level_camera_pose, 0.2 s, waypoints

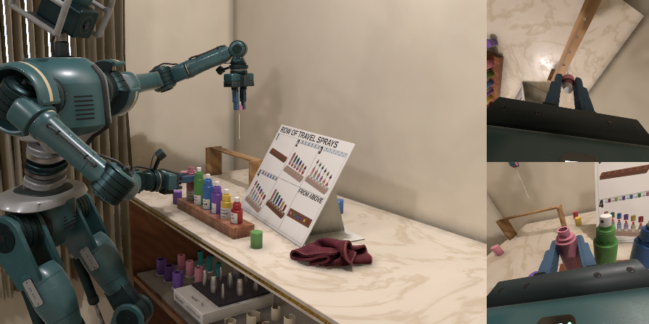R -162 391 1702, 77 8 63, 64 0 -77, 31. L -14 198 2027, 2 100 -1, 73 -1 69, 22. Base. Camera 497, 0 20 98, 100 0 0
R459598675577508563564500423031 L496549757502600499573499569022 B500500500

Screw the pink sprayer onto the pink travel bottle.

R459598675577508563564500423001 L505549742502600499546500589000
